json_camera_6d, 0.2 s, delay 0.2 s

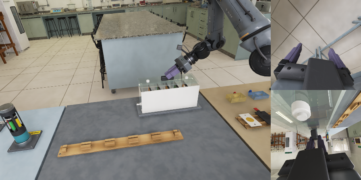R 179 -82 917, -76 58 29, 12 57 -81, 16. L 258 519 278, 7 86 51, -70 -32 64, 94. Base. Camera 1415, -7 -86 -50
{"right": {"position": [0.179, -0.082, 0.917], "rotation": [0.635, 0.584, 0.506, 0.124, 0.569, -0.813], "gripper": 0.016}, "left": {"position": [0.258, 0.519, 0.278], "rotation": [-0.708, 0.397, -0.584, -0.703, -0.320, 0.636], "gripper": 0.094}, "base": [0.000, 0.000, 0.000]}

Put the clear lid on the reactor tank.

{"right": {"position": [0.180, -0.082, 0.917], "rotation": [0.629, 0.588, 0.509, 0.123, 0.571, -0.812], "gripper": 0.000}, "left": {"position": [0.257, 0.519, 0.278], "rotation": [-0.708, 0.396, -0.584, -0.703, -0.319, 0.636], "gripper": 0.094}, "base": [0.000, 0.000, 0.000]}
